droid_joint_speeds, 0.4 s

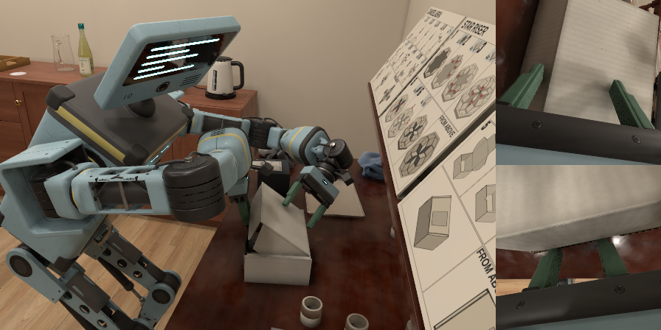R joints 140 15 -97 117 88 -82 92, 431 2 96, 24 4 -97, 17 -98 0, 44. L joints 112 22 -71 65 -52 86 -22, 567 28 108, -41 -72 -56, -71 -13 69, 85. Torso joints 280. Base. Camera 609 -874 669, -18 88 -43, 98 22 4

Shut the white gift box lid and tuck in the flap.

[-0.01, 0.01, 0.00, -0.01, -0.02, 0.01, -0.02, 0.60, -0.01, 0.00, 0.00, 0.00, 0.01, 0.00, 0.00, 0.22, 0.000, 0.000, 0.000, 0.000]
